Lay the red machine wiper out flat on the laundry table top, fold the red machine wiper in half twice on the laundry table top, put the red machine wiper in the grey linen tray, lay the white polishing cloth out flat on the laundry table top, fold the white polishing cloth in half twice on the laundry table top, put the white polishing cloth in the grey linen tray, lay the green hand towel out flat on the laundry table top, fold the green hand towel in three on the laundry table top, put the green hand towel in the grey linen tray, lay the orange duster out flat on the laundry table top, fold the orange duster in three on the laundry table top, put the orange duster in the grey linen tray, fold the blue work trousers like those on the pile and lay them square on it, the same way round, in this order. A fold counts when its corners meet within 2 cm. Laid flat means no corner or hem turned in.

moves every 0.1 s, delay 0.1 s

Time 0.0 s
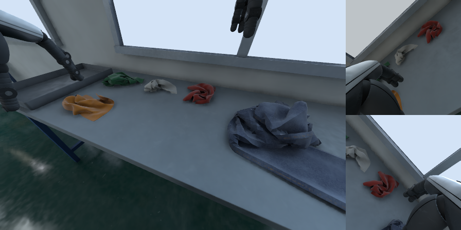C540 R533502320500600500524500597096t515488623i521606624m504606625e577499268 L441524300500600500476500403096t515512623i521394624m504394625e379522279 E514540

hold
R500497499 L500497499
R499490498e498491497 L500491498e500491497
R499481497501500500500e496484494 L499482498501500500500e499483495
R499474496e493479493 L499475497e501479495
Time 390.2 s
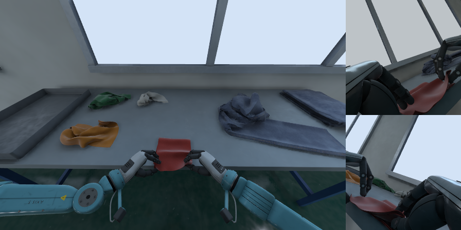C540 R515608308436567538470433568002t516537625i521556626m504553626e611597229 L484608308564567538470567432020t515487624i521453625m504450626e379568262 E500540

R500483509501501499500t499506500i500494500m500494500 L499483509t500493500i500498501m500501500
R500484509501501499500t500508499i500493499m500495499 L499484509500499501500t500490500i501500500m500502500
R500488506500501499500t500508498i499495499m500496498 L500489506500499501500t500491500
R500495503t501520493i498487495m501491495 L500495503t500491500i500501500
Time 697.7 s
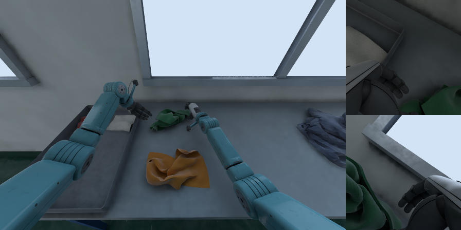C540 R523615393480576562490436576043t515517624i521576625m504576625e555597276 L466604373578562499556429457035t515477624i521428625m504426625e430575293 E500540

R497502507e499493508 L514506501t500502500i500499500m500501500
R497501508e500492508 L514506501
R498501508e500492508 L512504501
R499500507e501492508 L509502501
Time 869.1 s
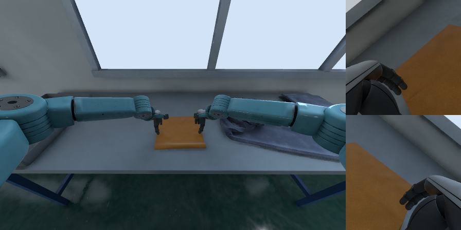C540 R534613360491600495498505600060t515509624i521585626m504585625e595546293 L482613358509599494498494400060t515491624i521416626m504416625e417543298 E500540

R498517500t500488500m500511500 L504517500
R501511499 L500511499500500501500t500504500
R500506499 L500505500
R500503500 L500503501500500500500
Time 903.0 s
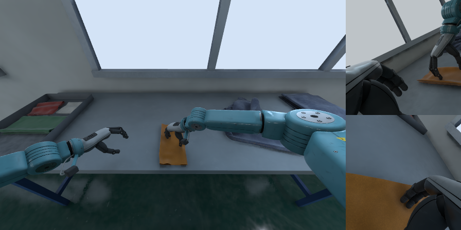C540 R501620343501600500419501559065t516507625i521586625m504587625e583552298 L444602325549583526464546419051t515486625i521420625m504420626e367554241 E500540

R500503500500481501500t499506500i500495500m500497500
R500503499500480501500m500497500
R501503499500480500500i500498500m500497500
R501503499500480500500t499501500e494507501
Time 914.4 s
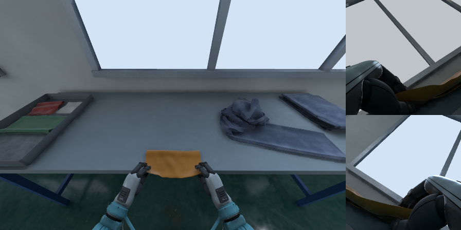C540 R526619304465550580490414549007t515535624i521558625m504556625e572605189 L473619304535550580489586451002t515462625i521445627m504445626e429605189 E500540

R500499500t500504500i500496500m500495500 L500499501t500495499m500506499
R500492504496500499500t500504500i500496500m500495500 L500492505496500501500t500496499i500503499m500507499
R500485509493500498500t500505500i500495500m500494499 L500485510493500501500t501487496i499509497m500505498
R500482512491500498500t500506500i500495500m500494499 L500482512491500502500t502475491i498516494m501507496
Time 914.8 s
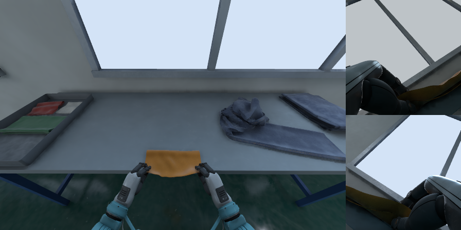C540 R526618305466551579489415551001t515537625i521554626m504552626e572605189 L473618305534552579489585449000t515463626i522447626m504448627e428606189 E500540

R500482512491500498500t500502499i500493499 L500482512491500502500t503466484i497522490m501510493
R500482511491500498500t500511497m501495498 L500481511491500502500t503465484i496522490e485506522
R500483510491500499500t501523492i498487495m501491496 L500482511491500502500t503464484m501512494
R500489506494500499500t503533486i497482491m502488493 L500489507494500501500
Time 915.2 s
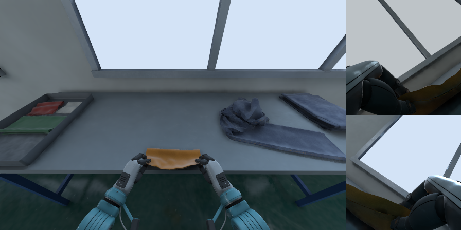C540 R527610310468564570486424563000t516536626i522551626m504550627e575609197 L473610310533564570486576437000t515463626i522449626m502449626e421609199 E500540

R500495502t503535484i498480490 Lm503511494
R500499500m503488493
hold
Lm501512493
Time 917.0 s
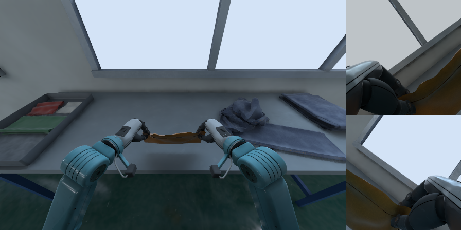C540 R527584328473584548484447583000t517538625i522552626m505548626e575610251 L473584328527584548483553417000t515463626i522450626m505449626e423610251 E500540

R501473518491502497500e499473558 L501471518491498503500e510475557
R500474517491502498500e502470551 L501474517491498502500e501470552
R500483510e504478531 L500483511494499501500e496477532
R500494503498500499500e503491511
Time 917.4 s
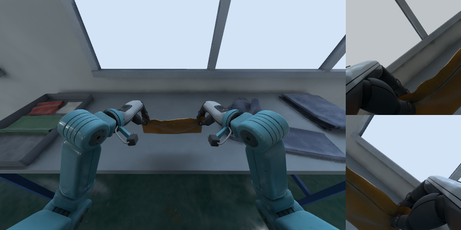C540 R527575334477590538484458589000t517538625i522552626m505548626e575602268 L473574334523589538484542411000t515464626i522450626m505449626e425601269 E500540

hold
R500500500500500500500
L500500500
hold
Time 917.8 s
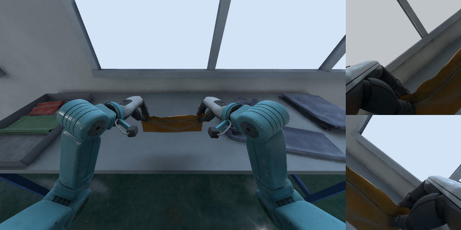C540 R527573334478590537484460590000t517538625i522552626m505548626e576599271 L473573335523590537484540410000t515464626i522450626m505449626e425599272 E500540

hold
hold
hold
B500503500
B500508500
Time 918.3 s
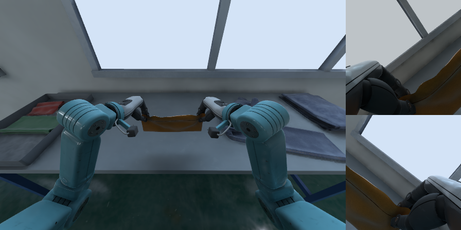C540 R527573334478590537484459590000t517538625i522552626m505548626e576599271 L473573335523590537484541410000t515464626i522450626m505449626e425599272 E500540

B500514500
B500520500
B500526500
B500531500
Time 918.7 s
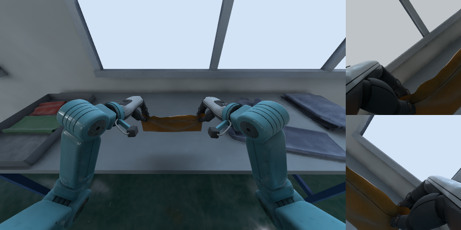C540 R527573334478590537484459590000t517538625i522552626m505548626e574599271 L473573335523590537484541410000t515464626i522450626m505449626e423599272 E500540

B500536500
B500540501
B500545501
B500550500
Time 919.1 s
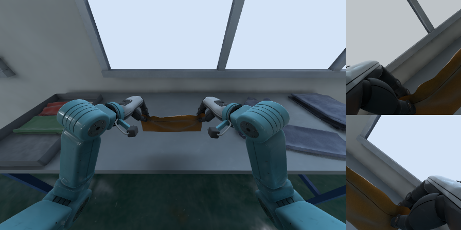C540 R527573334478590537484459590000t517538625i522552626m505548626e573599271 L473573335523590537484541410000t515464626i522450626m505449626e422599272 E500540

B500554500
B500557500
B500561500
B500564500
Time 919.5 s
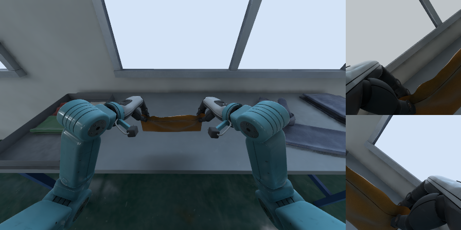C540 R527573334478590537484459590000t517538625i522552626m505548626e572599271 L473573335523590537484541410000t515464626i522450626m505449626e421599272 E500540

B500567501
B500569501
B500570500
B501571500
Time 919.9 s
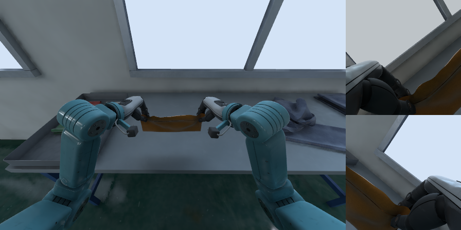C540 R527573334478590537484459590000t517538625i522552626m505548626e572599271 L473573335523590537484541410000t515464626i522450626m505449626e421599272 E500540

B500572501
B500573501
B500573500
B500572500
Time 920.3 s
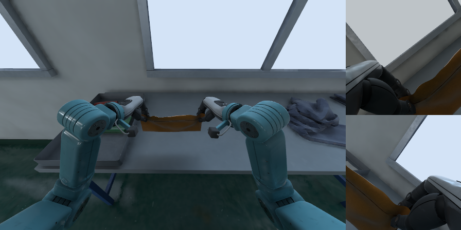C540 R527573335478590537484459590000t517538625i522552626m505548626e572599271 L473573335523590537484541410000t515464626i522450626m505449626e421599272 E500540

B500571500
B500570501
B500568501
B500565500
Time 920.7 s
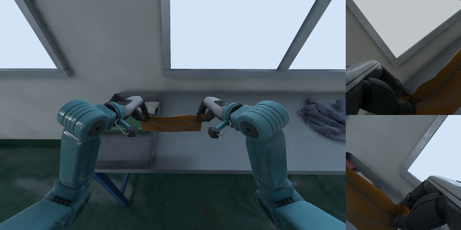C540 R527573334478590537484459590000t517538625i522552626m505548626e576599271 L473573335523590537484541410000t515464626i522450626m505449626e425599272 E500540

B500562500
B500559500
B500556500
B500553500
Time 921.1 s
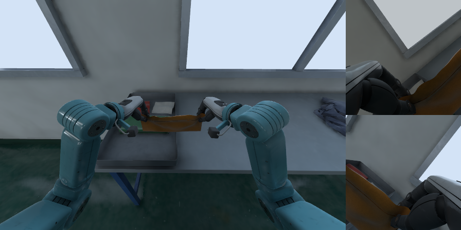C540 R527573334478590537484459590000t517538625i522552626m505548626e576599271 L473573335523590537484541410000t515464626i522450626m505449626e425599272 E500540

B500548501
B500543501
B500538500
B500533500
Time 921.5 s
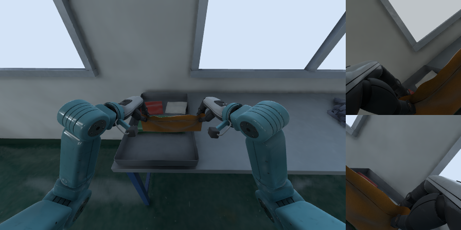C540 R527573334478590537484459590000t517538625i522552626m505548626e576599271 L473573335523590537484541410000t515464626i522450626m505449626e425599272 E500540

B500528500
B500523500
B500518500
B500512500
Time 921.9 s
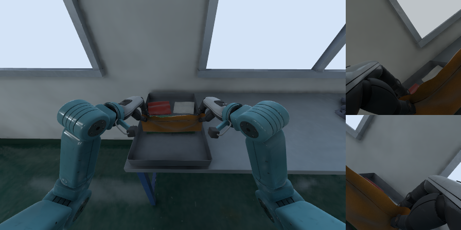C540 R527573334478590537484459590000t517538625i522552626m505548626e575599271 L473573335523590537484541410000t515464626i522450626m505449626e424599272 E500540

hold
hold
B500500500
hold
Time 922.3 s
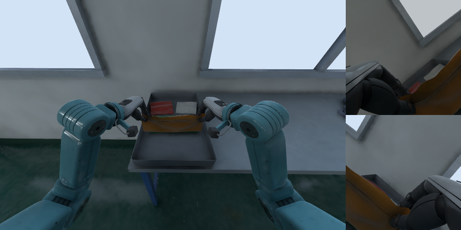C540 R527573334478590537484459590000t517538625i522552626m505548626e575599271 L473573335523590537484541410000t515464626i522450626m505449626e424599272 E500540

hold
hold
hold
hold
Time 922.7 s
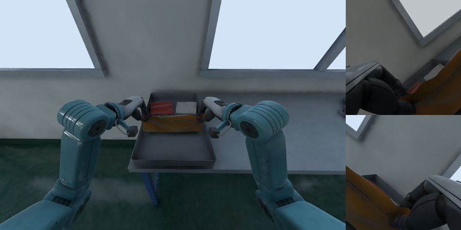C540 R527573334478590537484459590000t517538625i522552626m505548626e576599271 L473573335523590537484541410000t515464626i522450626m505449626e425599272 E500540

hold
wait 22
R500502502 L500502502
R500513513500501500500 L502513513
R499525526500502499500 L504526524500499501500
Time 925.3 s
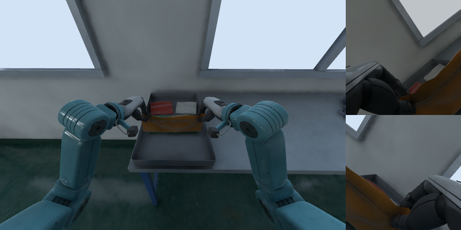C540 R527575337478590537484460590000t517538625i522552626m505548626e576600271 L473575337523590537484541410000t515464626i522450626m505449626e425600271 E500540

R499531532500502499500 L503533531
R500532529501502499500 L502533531501499501500
R500529520502502499500 L500530523501498501500
R500527512502502499500 L500527513502498501500
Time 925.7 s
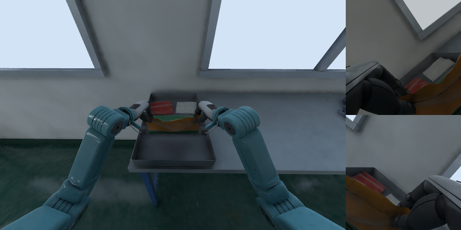C540 R527587347480591537486460590000t517538625i522552626m505548626e576602268 L474587348521591537485540410000t515464626i522450626m505449626e425602268 E500540

R500525507 L500525507502498501500
R500525505501502499500 L500524505502498501500
R500524501 L500524500
R500523495 L500523494
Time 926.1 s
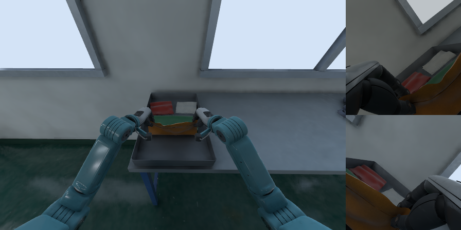C540 R527599350483590539488458590000t517538625i522552626m505548626e575606261 L474598351518590539487542410000t515464626i522450626m505449626e425606261 E500540

R500521488 L499521487500499501500
R500519482500501499500 L500519483499499501500
R500518481499502499500 L500518482499499501500
R499517482499502499500 L499518482499498501500
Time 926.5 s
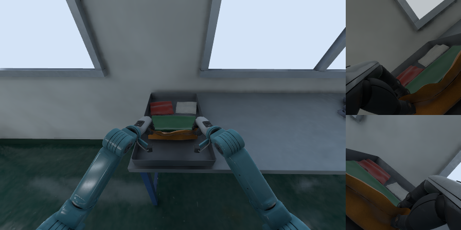C540 R527606345484590540489458590000t517538625i522552626m505548626e576609255 L474606345517590539487541410000t515464626i522450626m505449626e424609255 E500540

R499515483 L499516482499498501500
R500513484499501499500 L499513483
R500512484498501499500 L500512484498499500500
R500512485498501500500 L500512485
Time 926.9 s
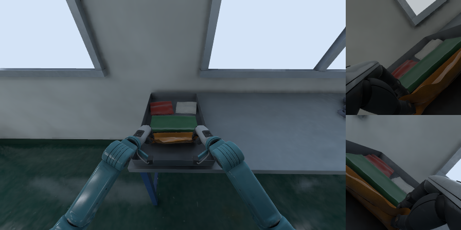C540 R527612338485591539490460591000t517538625i522552626m505548626e576612247 L473612338515591538488540409000t515464626i522450626m505449626e424612247 E500540

R500510488498501500500 L500509487499499500500
R500507491 L500507490499499501500
R500506492 L500506492
R500506493499500500500 L500506494498500500500
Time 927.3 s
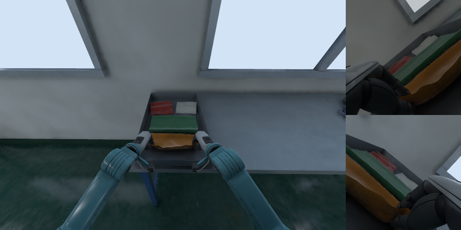C540 R527616333486592537491461592000t517538625i522552626m505548626e577613240 L473616332514592537490538408000t515464626i522450626m505449626e423613240 E500540

R500505495 L500504496
hold
R500502500499500500500
hold
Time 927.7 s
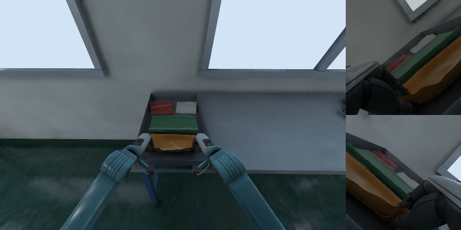C540 R527617331486592537491462592000t517538625i522552626m505548626e577613239 L473617331515592535489537408000t515464626i522450626m505449626e423613240 E500540

hold
hold
R499502502499500500500t501530486i497482491m500491494 L500500502t503466486i497518491m500510494
R499502504498500499500t500520493i498489495m499496497 L500500504499500500500t502477492i498511495m500506496
R499502505497500499500t498502498i499503499m499508500 L500500505t501495497i499497499m500496499
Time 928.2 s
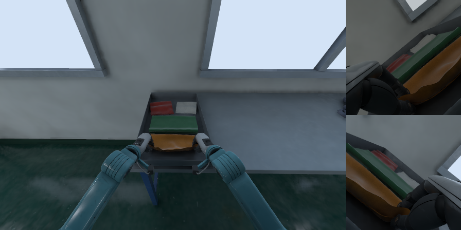C540 R527617332486592536491463592000t517538625i522552626m506549626e576613240 L473617332515593535489537408000t515463626i522449626m504449626e423613241 E500540

R500502505t498502499i499501499m499505499 L500500505498500501500t500496498i499499499m500498499
R500501506498500500500t498495499i499506499m499510499 L501499505t500502498i499493499m500493499
R501500505t499497500i499503500m499505500 L501499504498500500500t500500499i500497500m500496500
R505500502498501499500t499492499i500508499m499508500 L496500501498499501500t501506499i500492499m500492500
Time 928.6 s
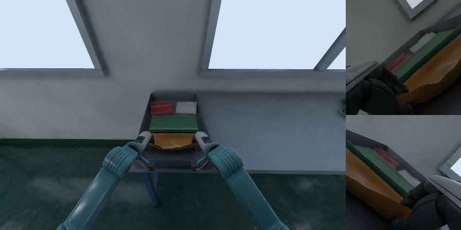C540 R527617334486593533491466593005t515537624i521557625m504557625e576613243 L474617334514593533489535407004t515463624i521444625m504444625e424613243 E500540

R510500498497502497500t500497500i500503500m500502500 L490500498498498503500t500504500i500497500m500497500
R512500496497502497500t500493500i500507500m500506500 L487500497497497503500t500508500i500493500m500493500
R512500496497503497500t500497500i500503500m500503500 L487500496497497503500t500504501i500497501m500497501
R513500496497503496500t500492500i500507500m500508500 L488500496497498504500t500508500i500492500m500492500e493498502
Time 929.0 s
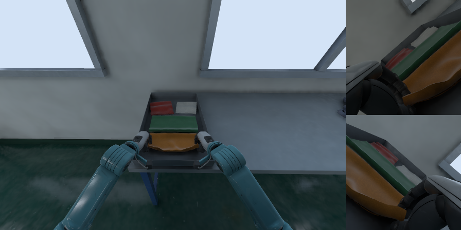C540 R531618333490595530492470595018t515530624i521564625m504563625e577612244 L469617333510595530491531405017t515469624i521437625m504437625e423612244 E500540

R512498497497502497500 L489499496497498503500m500494500e493497503
R508491498498500499500 L493490498498500501500t500505500
R504482499499498501500e507495511 L497480500499502499500
R502476500500497502500 L499475501500503498500
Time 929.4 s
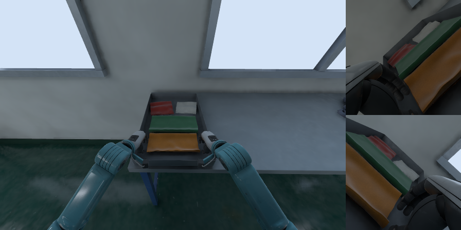C540 R535614331493596527492473596030t515524624i521569625m504570625e579611246 L465613332507596527491527404031t515476624i521431625m504430625e421611246 E500540

R500474502500497502500t500497500i500503500m500502500 L500474502500503498500t500502500i500498500m500498500
R496472504500495504500 L503474503500505496500t500502500
R492472506501492506500i500503500m500503500 L506473505501508494500t500502500i500498500m500498500
R491472506501491507500t500497500i500503500m500503500 L507473507501509493500t500503500i500497500m500497500
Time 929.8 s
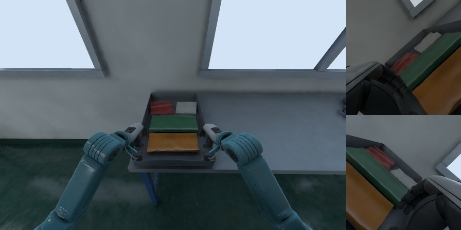C540 R534602333486595526487472595035t515522624i521572625m504572625e580608253 L467602333515595527485529405034t515478624i521429625m504428625e420609253 E500540

R492475506501491507500 L507474507501509493500
R495484504501494505500 L504484504
L502494502500502498500
L500499500
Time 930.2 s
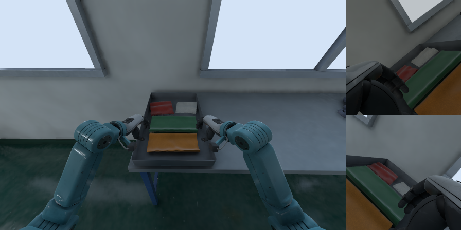C540 R531595334477594526481470593040t514520624i521574625m504574625e580607257 L469595335523594526479530407039t515480624i521426625m504426625e420606258 E500540

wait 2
R500500500
B500499500
B500493500
B500481499
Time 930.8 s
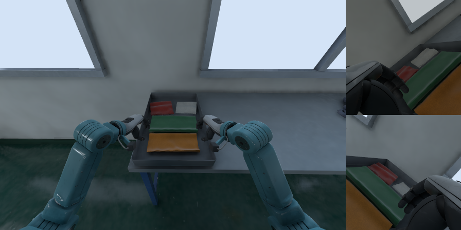C540 R531595334477594526481470593040t514519624i521574625m504574625e581607257 L469595335524594526479531407039t515480624i521426625m504426625e420606258 E500540

B500467499
B500454498
B500446498
B500441498
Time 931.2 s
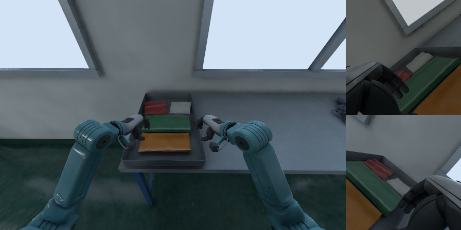C540 R531595334477594526481470593040t514519624i521574625m504574625e581607257 L469595335524594526479531407039t515480624i521426625m504426625e420606258 E500540

B499440498
B499441498
L500500500 B500447498
B500455499
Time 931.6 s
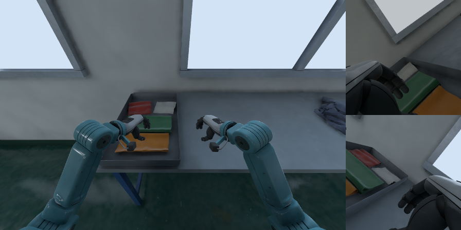C540 R531595334477594526481469593040t514519624i521574625m504574625e580607257 L469595335523594526479531407039t515480624i521426625m504426625e419606258 E500540

B500466499
B500480499
B500493500
hold
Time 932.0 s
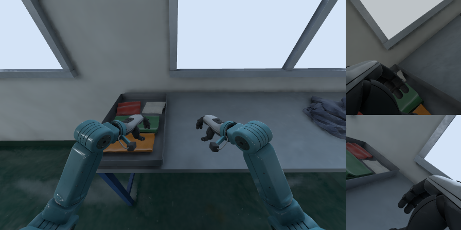C540 R531595334476594526481469593040t514519624i521574625m504574625e580607257 L469595335523594526479530407039t515480624i521426625m504426625e419606258 E500540

hold
hold
hold
hold
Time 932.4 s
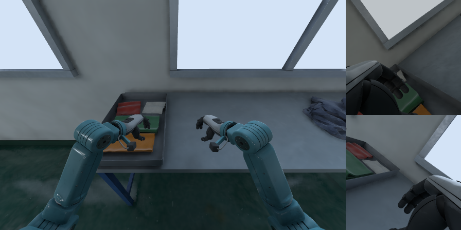C540 R531595334477594526481469593040t514519624i521574625m504574625e580607257 L469595335523594526479531407039t515480624i521426625m504426625e420606258 E500540

R499500500500499500500
R495500497499494500500
R490500495498489501500
R488500494497487501500
R488500494497486501500
